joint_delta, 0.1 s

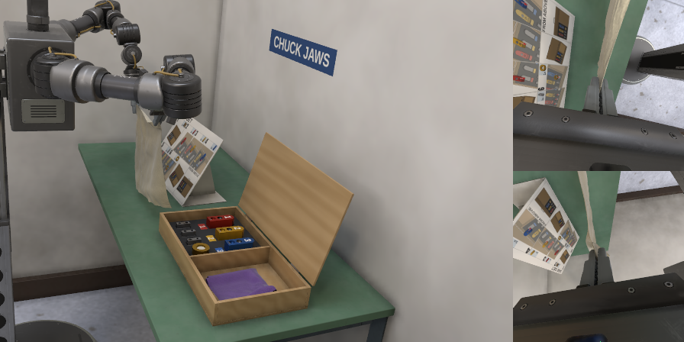R joints 93 48 -83 130 -56 16 82, 403 -116 372, -9 63 -77, -99 -14 1, 2. L joints 110 42 -106 136 -60 5 -84, 402 175 330, 5 -31 -95, -100 -4 -4, 2. Torso joints 923. Base. Camera -77 -1770 880, 44 83 -35, 90 -43 12

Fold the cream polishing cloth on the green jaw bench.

R496500498498500505485498 L521487505494483537501498 B500500500
